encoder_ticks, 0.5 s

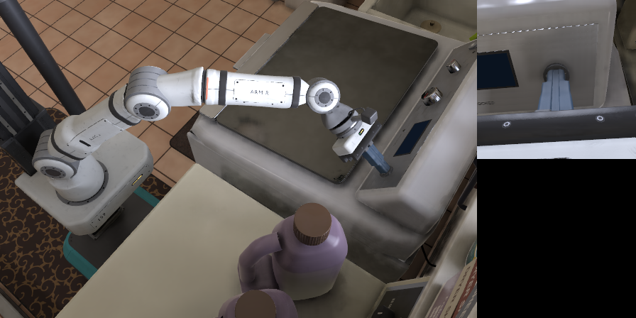R joints -35 48 51 -42 43 57, 804 399 155, 79 0 -61, 0 -100 0, 0. Torso joints 410. Camera 880 -138 991, -37 37 -85, 80 60 -8
1648,2591,2628,1569,2536,2696,0,410

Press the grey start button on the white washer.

1652,2608,2604,1576,2539,2685,0,410
